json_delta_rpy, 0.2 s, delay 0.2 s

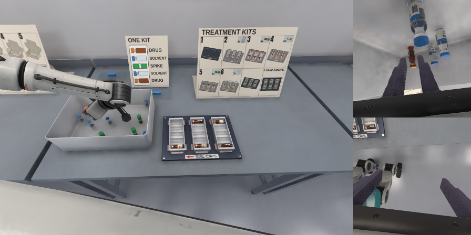R 290 -329 322, 0 0 -100, 0 -100 0, 128. L 460 449 46, 13 81 -57, -99 15 0, 25. Base. Head 10 52. Camera 144 13 488, 60 11 -79, 17 -98 0

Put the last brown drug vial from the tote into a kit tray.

{"left": {"position": {"x": -0.5, "y": 0.1, "z": -0.9}, "grip": 0.07}}
